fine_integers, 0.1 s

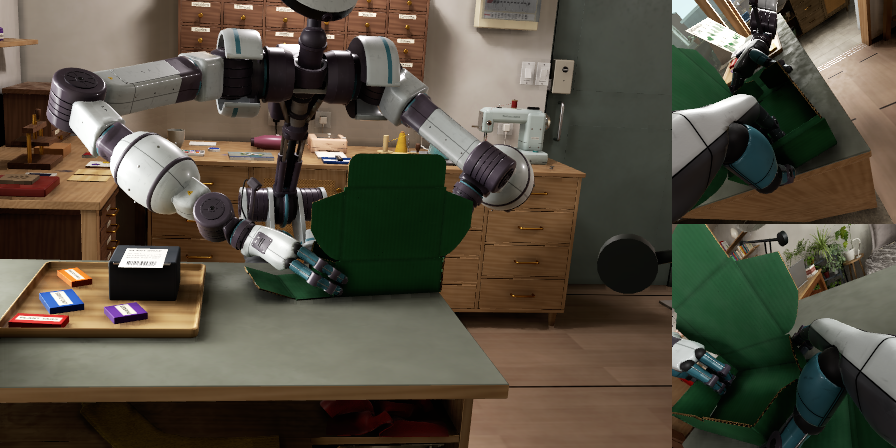R 749 -103 895, -6 88 -47, 100 6 0, 119, tips 21 -28 142, 29 144 145, 5 142 147. L 748 108 889, 0 0 -100, -2 100 0, 17, tips 22 -38 153, 30 -76 153, 6 -76 154. Base. Camera 2173 -511 1361, -93 28 -24, 27 96 6
74922,-10332,89529,-15021,-15962,-9021,11900,2064,-2816,14241,2903,14366,14506,518,14186,14703,74809,10790,88889,255,-31410,16,1715,2164,-3833,15285,2981,-7624,15339,564,-7552,15369,0,0,0

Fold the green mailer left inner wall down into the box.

74854,-10152,89503,-14972,-15988,-8972,11900,2067,-2915,14241,2917,14392,14490,513,14225,14708,74809,10618,88856,254,-31411,15,0,2257,-5197,14889,2980,-7224,15254,565,-7222,15276,8,-6,-2
